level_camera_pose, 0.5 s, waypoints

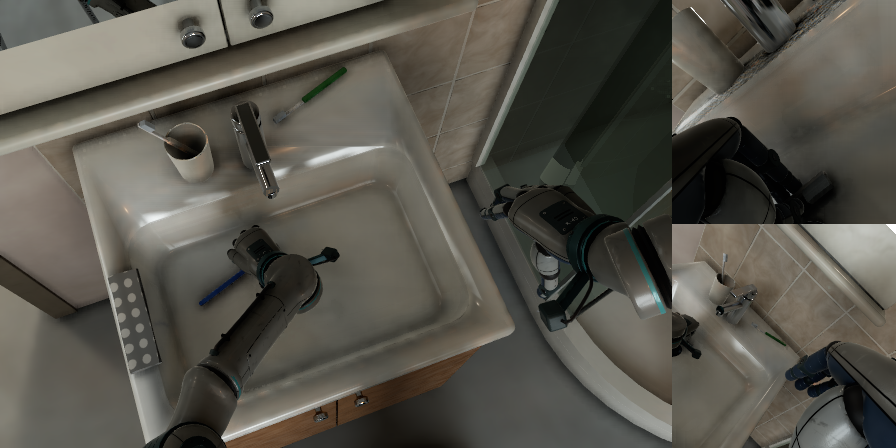R 215 750 267, 0 100 0, -48 0 88, 93, tips 15 -10 122, 21 103 119, 4 105 123, -13 105 119, -28 101 98. L -139 1173 404, -11 99 8, 62 14 -77, 0, tips 16 -39 122, 24 -54 121, 8 -54 123, -8 -28 64, -17 -31 56. Camera 1950, 0 93 37, 100 0 0
R554688317500600500452500588093t500500500i500500500m500500500r500500500l500500500 L465793351489599508562514423000t500500500i500500500m500500500r500500500l500500500

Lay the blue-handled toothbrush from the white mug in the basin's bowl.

R554688317500600500452500588065i495500500m502432466r504427465l509433479 Lt501487495i499505498m497511494r500500499l501500501
